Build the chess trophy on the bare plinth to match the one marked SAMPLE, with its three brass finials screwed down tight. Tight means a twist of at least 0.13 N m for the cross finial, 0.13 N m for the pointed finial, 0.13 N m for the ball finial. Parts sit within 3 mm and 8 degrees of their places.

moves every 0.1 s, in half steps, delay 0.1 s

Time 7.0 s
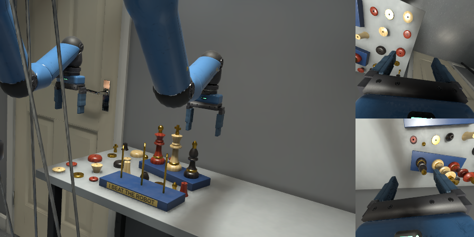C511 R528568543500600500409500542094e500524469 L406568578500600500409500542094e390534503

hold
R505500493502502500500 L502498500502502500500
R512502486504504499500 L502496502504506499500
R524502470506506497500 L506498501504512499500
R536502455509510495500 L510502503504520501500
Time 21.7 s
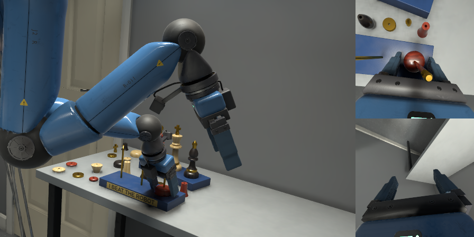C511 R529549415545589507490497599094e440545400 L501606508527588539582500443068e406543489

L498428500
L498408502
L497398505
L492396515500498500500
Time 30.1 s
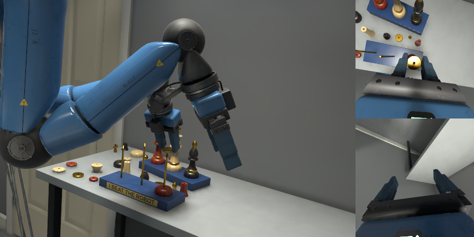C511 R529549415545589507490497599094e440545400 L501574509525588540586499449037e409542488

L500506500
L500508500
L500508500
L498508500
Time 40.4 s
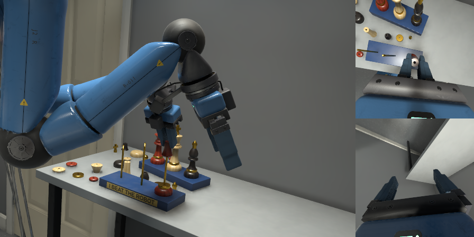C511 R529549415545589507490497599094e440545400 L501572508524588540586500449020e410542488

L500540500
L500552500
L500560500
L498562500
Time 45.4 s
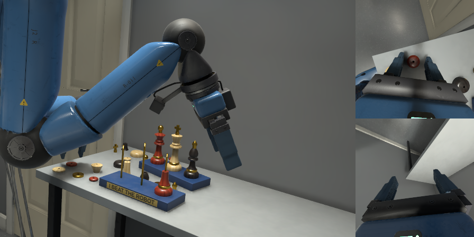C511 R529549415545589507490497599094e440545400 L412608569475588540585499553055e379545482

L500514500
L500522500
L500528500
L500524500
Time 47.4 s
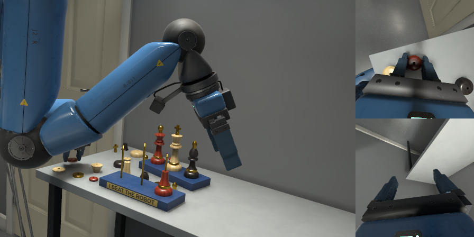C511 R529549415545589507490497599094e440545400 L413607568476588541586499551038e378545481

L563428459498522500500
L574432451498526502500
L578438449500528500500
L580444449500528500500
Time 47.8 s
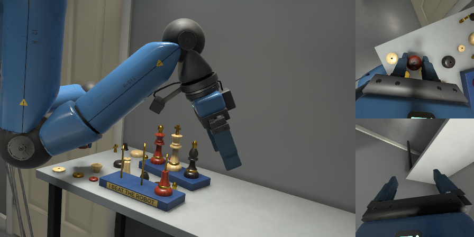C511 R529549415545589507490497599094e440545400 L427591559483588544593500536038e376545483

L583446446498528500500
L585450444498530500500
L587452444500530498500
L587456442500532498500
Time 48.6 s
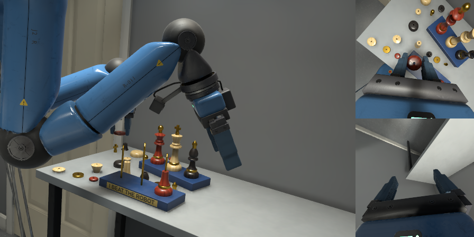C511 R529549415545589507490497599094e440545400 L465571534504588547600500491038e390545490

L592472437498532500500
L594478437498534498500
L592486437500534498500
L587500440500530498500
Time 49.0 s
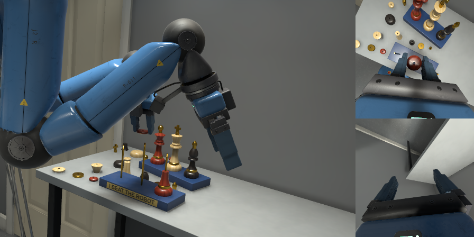C511 R529549415545589507490497599094e440545400 L485565520516588544594500466038e404544490

L577514445500526500500
L555530462500520500500
L535538477498514498500
L517534490
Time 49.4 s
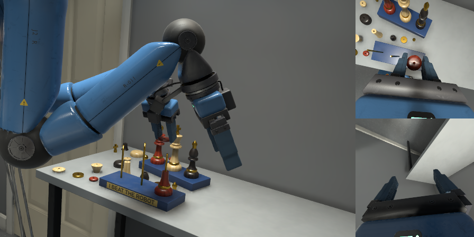C511 R529549415545589507490497599094e440545400 L500570510523588541587501450038e410542488

L503522495
L498512500
L500506500
hold
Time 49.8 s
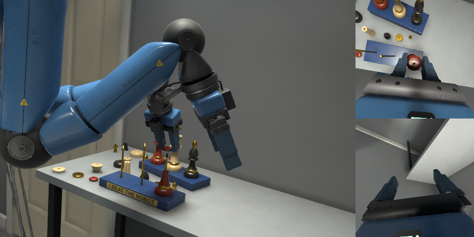C511 R529549415545589507490497599094e440545400 L501574509524588540586500449038e409542488

hold
hold
hold
L500502502
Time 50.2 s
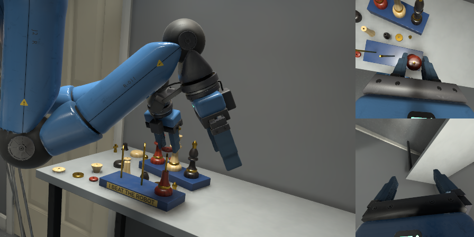C511 R529549415545589507490497599094e440545400 L501574509524588540586500449038e409542488

L500506502
L500508500
L498508500
L500508500
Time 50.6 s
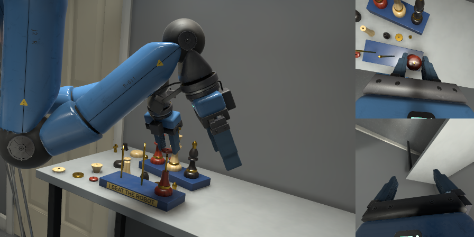C511 R529549415545589507490497599094e440545400 L501576509524588540586500449038e409542488

L500508500
hold
hold
hold
L500506500
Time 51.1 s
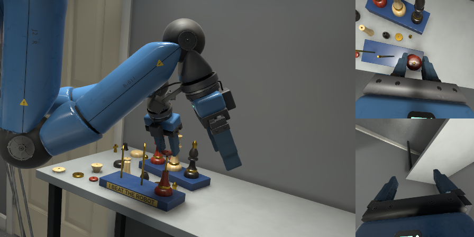C511 R529549415545589507490497599094e440545400 L501577509524588540586500449038e409542488

L500518500
L498532500
L498542500
L500542500
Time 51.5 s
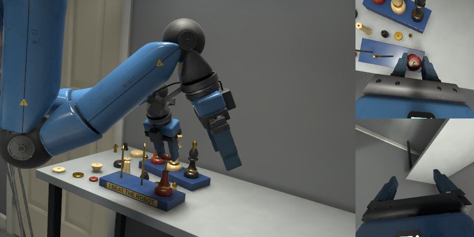C511 R529549415545589507490497599094e440545400 L501583509524588540586500449038e408543488

L500538500
L500526500
L500514500500502500514
L500506500
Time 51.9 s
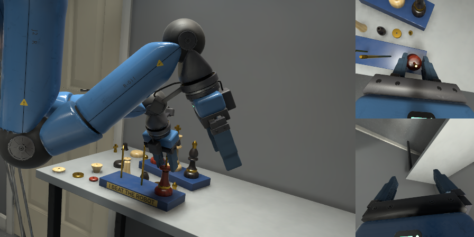C511 R529549415545589507490497599094e440545400 L501590509524588540586500449038e407543489

L500502500500500500500
hold
hold
hold
L498488500
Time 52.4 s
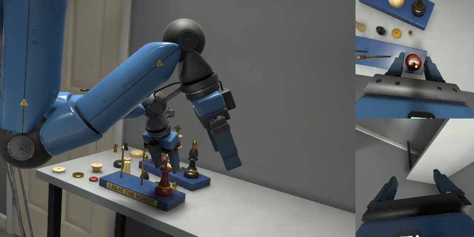C511 R529549415545589507490497599094e440545400 L501590509524588540586500449052e407543489

L498472500
L500448500
L498426500
L487414506
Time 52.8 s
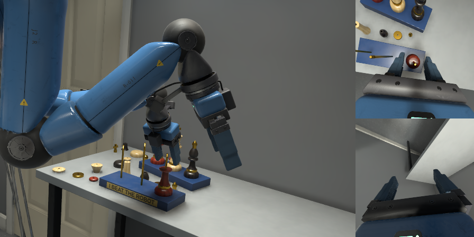C511 R529549415545589507490497599094e440545400 L501581509525588540586500449052e408543489

L472416514500502500500
L447432527
L427452538500504502495
L411476544
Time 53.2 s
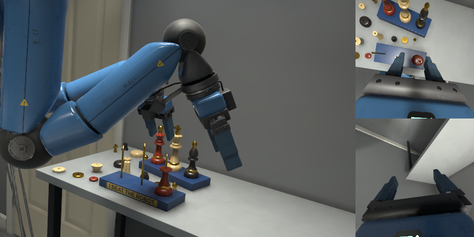C511 R529549415545589508490497599094e440545400 L493565513525588540585499447052e405543489

L406496547502504500500
L404514548502506500500
L408528547500506500500
L411542544500504502500
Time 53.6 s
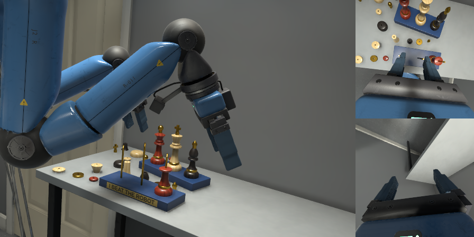C511 R529549415545589507490497599094e440545400 L470566525527588538582499443047e381546489

L417552542500504502500
L423560539502504500500
L428568536502504500500
L436578531
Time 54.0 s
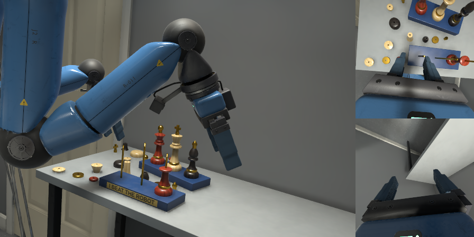C511 R529549415545589507490497599094e440545400 L452579534528588538580500440047e364543481

L445586526500502500500
L458588520500502500500
L472582514
L485570508502502500500
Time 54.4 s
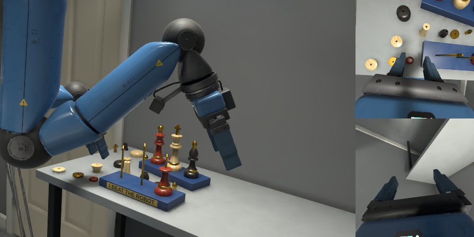C511 R529549415545589507490497599094e440545400 L443596538529588537580499439047e359541474

L490554503
L496538501
L498524500
L500512500
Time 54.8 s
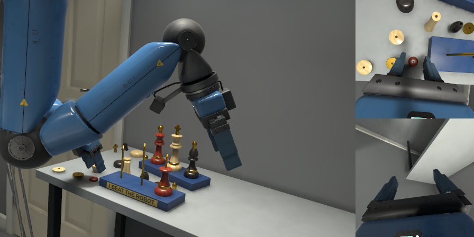C511 R529549415545589507490497599094e440545400 L442607539529588537579500439047e360541473

hold
hold
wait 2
L500506500
L500514500
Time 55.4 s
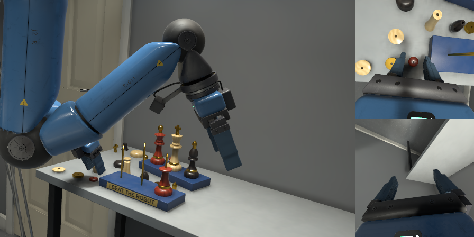C511 R529549415545589507490497599094e440545400 L442608539529588537579500439047e360541473

L500522500
L500528500
L500522500
L500514500500500500460
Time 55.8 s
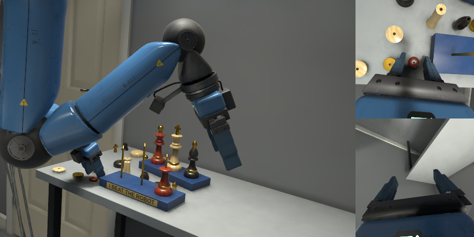C511 R529549415545589507490497599094e440545400 L442613539529588537579500439047e361541473

L500508500500500500460
L500502500500500500460
hold
L500500500500500500468
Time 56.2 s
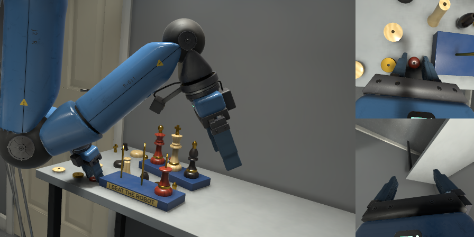C511 R529549415545589507490497599094e440545400 L442615539529588537579500439032e361541474

hold
hold
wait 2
L500488500
L500472498
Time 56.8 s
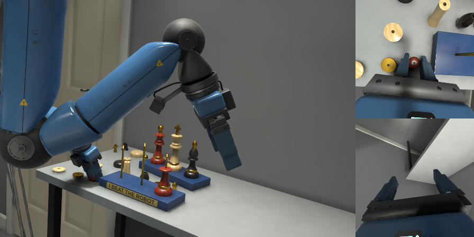C511 R529549415545589507490497599094e440545400 L442614539529588537579500439030e361541473

L500450498
L502428500
L506410497
L515402492
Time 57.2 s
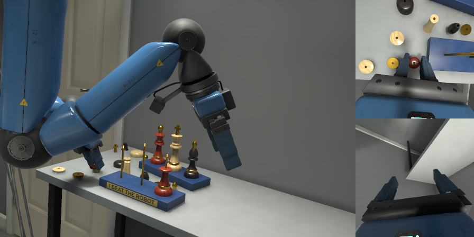C511 R529549415545589507490497599094e440545400 L442601538529588537579500439030e359540472

L530402486
L546408480500498500500
L561420471
L572430466498498500500
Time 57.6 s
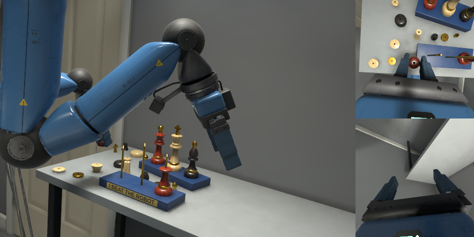C511 R529549415545589507490497599094e440545400 L450580534529588538580500439030e360542477

L581444461
L589458458500498500500
L593470455500498500500
L594478453498498500500
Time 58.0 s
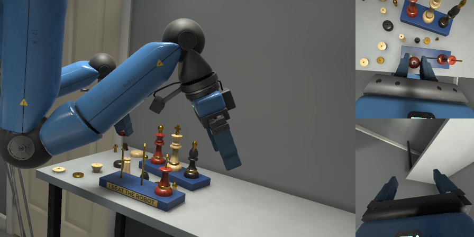C511 R529549415545589507490497599094e440545400 L470569524528588538581500441030e380546489

L594488453498498500500
L592498453500498500500
L587506456
L577512461500498498500
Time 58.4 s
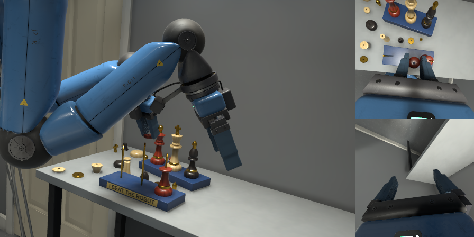C511 R529549415545589507490497599094e440545400 L491568514527588539582501442030e400544490

L560520470
L543524476
L524520487
L510516497
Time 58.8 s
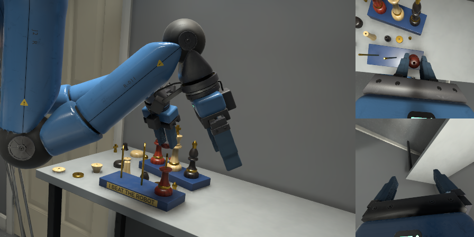C511 R529549415545589507490497599094e440545400 L501572509527588539582500443030e408542489

L502512500
hold
hold
hold
L498504498
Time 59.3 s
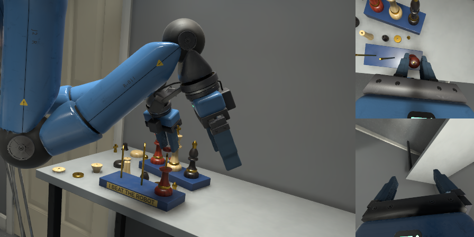C511 R529549415545589507490497599094e440545400 L501574509527588539582500443030e408542489

L498508498
L498510500
L500508500
L500506500
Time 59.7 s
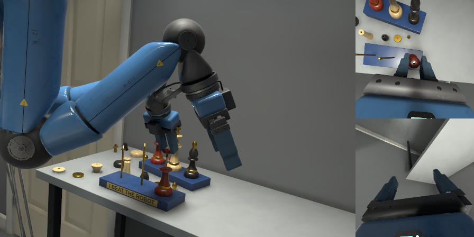C511 R529549415545589507490497599094e440545400 L501576509527588539582500443030e407543489

L500506500
hold
hold
hold
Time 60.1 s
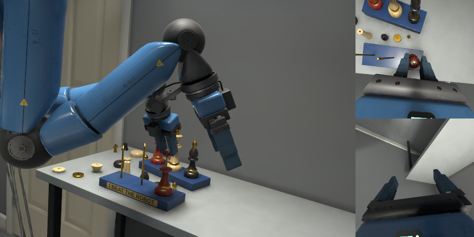C511 R529549415545589507490497599094e440545400 L501577509527588539582500443030e407543489

L500510500
L500524500
L500538500
L500544500
